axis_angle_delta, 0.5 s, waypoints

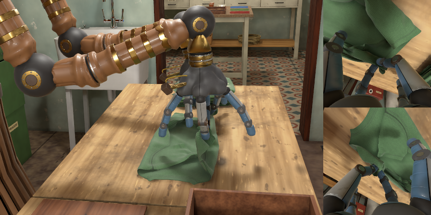R 675 -219 78, 7 -2 -100, 16 99 0, 0, tips 0 -11 179, 116 0 177, 1 9 179, -116 0 177. L 697 24 45, 24 -15 -96, -81 51 -28, 0, tips 0 11 175, 116 0 177, 0 -9 174, -116 0 177. Camera 610 -1205 500, -5 94 -34, 100 4 -3

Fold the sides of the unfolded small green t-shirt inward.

right position: -3.5 0.6 -1.5; rotation: 0.02 -0.15 -0.99 5.5; gripper: 0.0; thumb: 0.0 2.8 -1.9; index: 0.1 0.0 0.0; middle: -0.1 -3.8 -3.0; ring: 0.0 0.0 0.0
left position: -1.4 0.4 -0.2; rotation: -0.44 -0.89 -0.11 5.0; thumb: 0.0 -1.6 -1.1; index: 0.0 0.0 0.0; middle: 0.0 2.5 -1.9; ring: 0.0 0.0 0.0
